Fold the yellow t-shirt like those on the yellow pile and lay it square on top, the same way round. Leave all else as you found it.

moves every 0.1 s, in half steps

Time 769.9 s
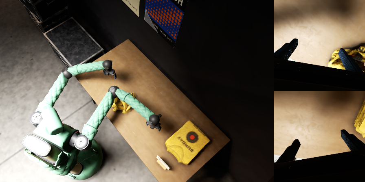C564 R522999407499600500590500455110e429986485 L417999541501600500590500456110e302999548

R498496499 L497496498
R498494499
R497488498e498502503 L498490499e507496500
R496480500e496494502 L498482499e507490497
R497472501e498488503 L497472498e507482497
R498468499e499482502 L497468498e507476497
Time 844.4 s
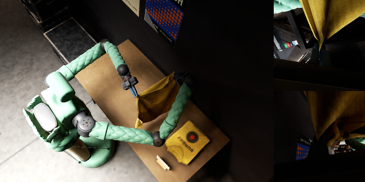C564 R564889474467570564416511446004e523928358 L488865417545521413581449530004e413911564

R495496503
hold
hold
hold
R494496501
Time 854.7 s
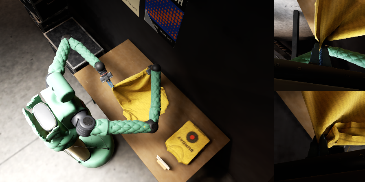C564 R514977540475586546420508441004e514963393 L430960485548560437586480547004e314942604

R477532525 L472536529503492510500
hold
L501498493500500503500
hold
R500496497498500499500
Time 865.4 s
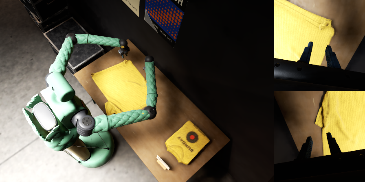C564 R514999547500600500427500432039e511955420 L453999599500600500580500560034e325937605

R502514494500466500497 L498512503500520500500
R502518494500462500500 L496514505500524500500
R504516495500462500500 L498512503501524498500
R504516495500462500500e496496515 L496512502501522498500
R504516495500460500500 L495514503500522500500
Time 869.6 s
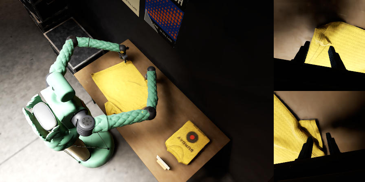C564 R520999543499600499599501514036e510957419 L447999608501600500563499423050e325945603

hold
R497496498
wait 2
R500496497
R501498498 L500500497
R501504498 L500504497
R501512498 L501510496
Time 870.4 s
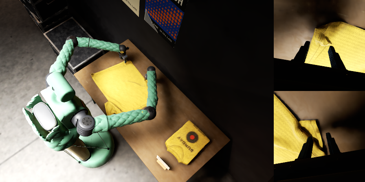C564 R520999544499600499599501514036e510957419 L447999608501600500563499423050e325945603

R498518499 L501514496
R498522499 L500518497
R500522500501500498500 L500518497
R503522500 L500520497
R501520498 L500520497
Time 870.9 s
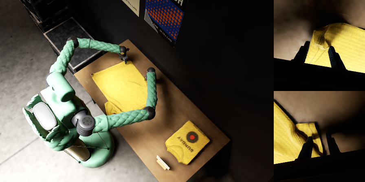C564 R520999544500600499599500514036e508961420 L447999608501600500563499423050e326948602

R501518498 L498516499e525512494
R500514497 L498510499
R500508497 L498504499
R500504497500502500500
L500498497
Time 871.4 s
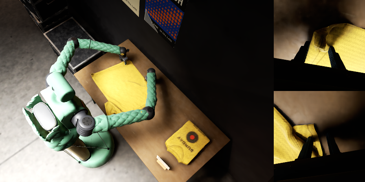C564 R520999544500600500599500514036e507962421 L447999608501600500563499423050e327949602

hold
hold
R500504497501500498497 L500496497500500500497
hold
hold
L501496498502500501497
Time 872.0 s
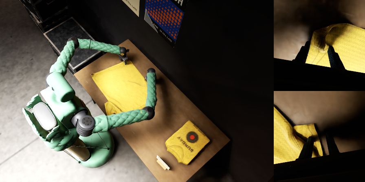C564 R520999544500600500599500514033e507962421 L447999608501600500563499423047e327949602

R501504496500500500497
L500496497500500500497
R501504496501500498497
L500496497500500500497
R499504494500502497497
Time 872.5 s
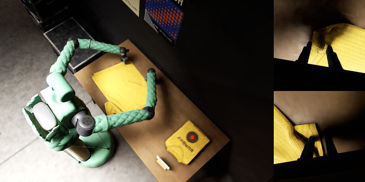C564 R520999545499600500599501514028e507962421 L447999608501600500563500423039e327949602

L500496497500500500497
R501504496500500500497
L500496497500500500497
R501504496501500498497
L500496497500500500497
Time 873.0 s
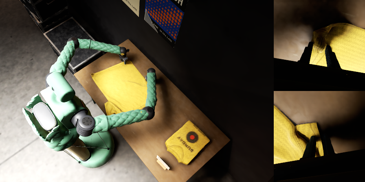C564 R520999545499600500599501514020e507962421 L447999608500600500563499423033e327949602

R502504494498500499497
L500496497500500500497
R501504496500500500497
R499504494501500498500 L500496497501500498497
R499504494501500498497
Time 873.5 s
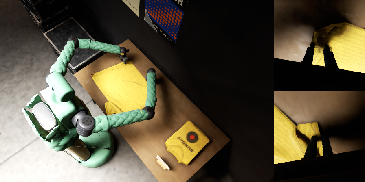C564 R520999544499600500599501514015e507962421 L447999608501600500563499423024e327949602

L498498499502500501497
R502504494498500499497
L500496497500500500497
R501504496500500500497
L500496497500500500497
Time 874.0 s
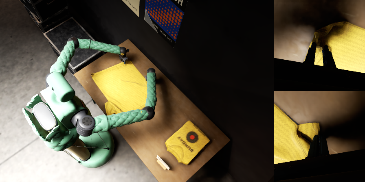C564 R520999544499600500599501514004e507962421 L447999608501600500563500423018e327949602

R501504496501502498497
L501496498500500500497
R501504496498500499500
L500496497500500500497
hold
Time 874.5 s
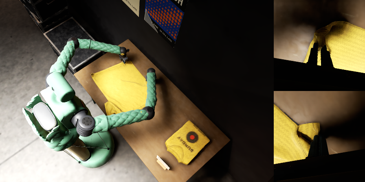C564 R520999544500600500599500514003e507962422 L447999608501600500563499423009e327949602

R499504494500500500507 L500498497500500500497
hold
L500496497500500500497
hold
hold
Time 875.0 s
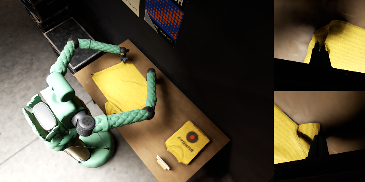C564 R520999544500600500599500514003e507962421 L447999608501600500563499423003e327949602

hold
hold
R501504496500500500490
hold
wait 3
R501496496501496498500 L499488502500508500500
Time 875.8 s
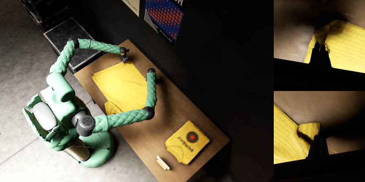C564 R520999544499600500599501514003e507962421 L447999608501600500563499423003e327949602

R501488498501492498500 L501480506500514500500
R502476501500488500500e497486523 L501466511501522498500
R502464504500486500500 L500458513502528501500
R503458505500484500500 L498454516502532501500
R502462507500482500500 L498458516500532500500
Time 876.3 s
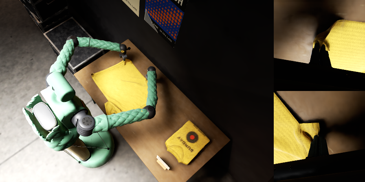C564 R521999546500600500596500526003e509958422 L447999612500600500543500410003e326945603

R501470511500480500500 L499468520500532500500
R503478512500480500500 L501480521500534500500e521494499
R503486512500480500500 L500488523500536500500e524496499
R503492512500478500500 L498492522500536500500e522500497
R501496511501478498500 L498498522500534500500e524508496
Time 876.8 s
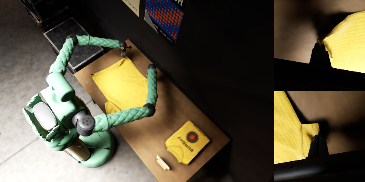C564 R522999550500600500590500544003e509955425 L447999618500600499513499401003e326941604

R500496513501478498500 L497500523503534500500e524508496
R502496514500478500500 L497500523503536500500e524508496
R503494512500478500500 L497500523500536500500e524506496
R503496512500478500500 L497502523500536500500
R502498514501478498500 L498502522500536500500
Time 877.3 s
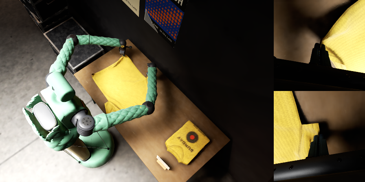C564 R523999554500600500579500562003e507954430 L446999625500600499480500402003e327941604

R502500514501478498500 L498504522500536500500
R501502511500478500500 L495506522500534500500
R500506513500478500500 L495510522503534500500
R500510516500478500500 L495514522503534500500
R499514517501478498500 L497518520500536500500
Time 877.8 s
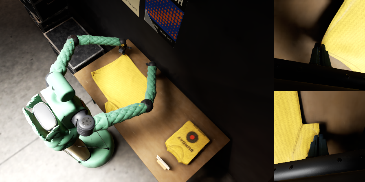C564 R523999559500600500565500576003e504955435 L445999632500600500450500414003e328942603

R502514514501480498500 L498518519500536500500e536512493
R500516516500478500500 L499518517500536500500
R500514516500478500500 L499516517501534498500
R498512512501482498500 L497516513501528498500
R498506506501488498500 L497508510502520501500
